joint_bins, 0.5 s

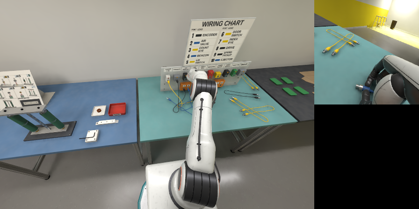R joints 19 62 58 -69 98 130, 645 -390 848, 13 -35 -93, -93 -37 1, 0, tips 25 50 154, 26 80 157, 10 64 89, -14 61 80, -31 59 73. Torso joints 530. Base. Head -8 49. Camera 20 145 1594, 65 -9 -75, -14 -99 0

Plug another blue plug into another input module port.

129 121 135 129 131 130 1 128 128 128 128 128 128 128 128 128 128 128 128 128 128 128 128 128 128 128 128 128
